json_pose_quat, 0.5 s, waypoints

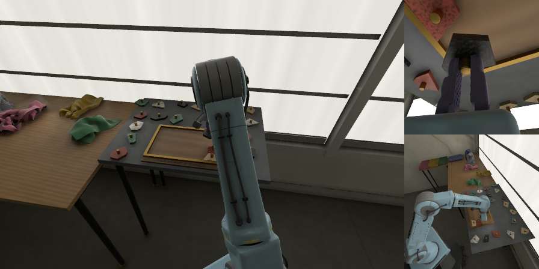R 583 -177 924, 0 0 -100, 75 66 0, 12. Base. Head -27 40. Camera 16 146 1445, 68 -35 -64, -45 -89 0
{"arm": {"position": [0.583, -0.177, 0.924], "rotation": [0.001, 0.411, 0.911, 0.001], "gripper": 0.012}, "base": [0.000, 0.000, 0.000], "head": [-0.470, 0.698]}

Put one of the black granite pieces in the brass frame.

{"arm": {"position": [0.539, -0.099, 0.899], "rotation": [-0.002, 0.175, 0.985, 0.002], "gripper": 0.008}}
